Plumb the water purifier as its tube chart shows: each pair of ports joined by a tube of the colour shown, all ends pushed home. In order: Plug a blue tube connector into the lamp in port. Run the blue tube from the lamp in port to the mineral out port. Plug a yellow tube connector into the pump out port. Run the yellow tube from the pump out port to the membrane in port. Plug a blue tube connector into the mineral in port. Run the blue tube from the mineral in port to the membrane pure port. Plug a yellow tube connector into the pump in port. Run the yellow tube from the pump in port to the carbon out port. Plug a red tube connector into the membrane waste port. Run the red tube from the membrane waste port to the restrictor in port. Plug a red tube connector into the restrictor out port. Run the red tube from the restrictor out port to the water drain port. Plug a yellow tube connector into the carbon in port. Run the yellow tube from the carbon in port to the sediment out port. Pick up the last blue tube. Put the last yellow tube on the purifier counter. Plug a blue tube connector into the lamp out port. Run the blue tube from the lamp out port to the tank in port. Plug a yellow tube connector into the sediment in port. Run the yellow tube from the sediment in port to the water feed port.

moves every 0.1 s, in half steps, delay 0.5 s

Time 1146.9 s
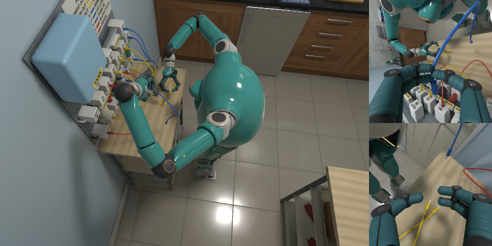C561 R475787458503559419416458466025t500479629i512521631m488521631e519746564 L459712411525571566475570433000t500511630i512496631m488495631e478711319

R497496467471504483500
R498498469474504486500
R497498473477504489500
R497500480484504491500
R498500488489502493500
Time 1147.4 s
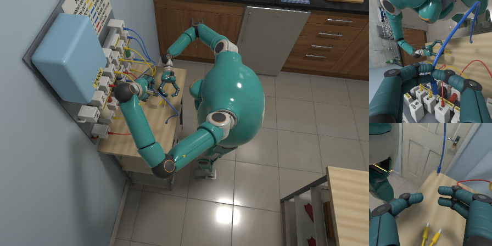C561 R475785448507532405408465481025t500479629i512521631m488521631e519762560 L459712411525571566475570433000t500511630i512496631m488495631e478711319

R500500494
R501500497497500499500
hold
R500500500
R499500498
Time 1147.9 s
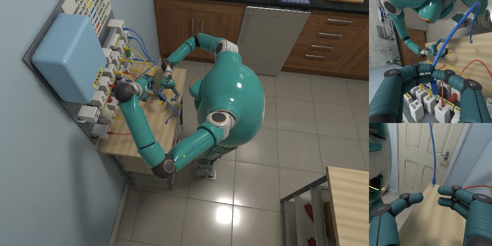C561 R474784441507513401405472490025t500479629i512521631m488521631e520774555 L459712411525571566475570433000t500511630i512496631m488495631e478711319

R499498492
R498498482
R499498473e478496491
R499498466501502497500i500499500m500499500
R498498458
R497498455
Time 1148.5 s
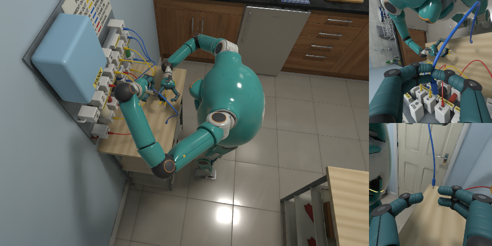C561 R474784441507511401404472490025t500479629i512521631m488521631e519775554 L459712411525571566475570433000t500511630i512496631m488495631e478711319

R497500455499502498500
R499500454
R500498453499500498500
R500498453
R501502455
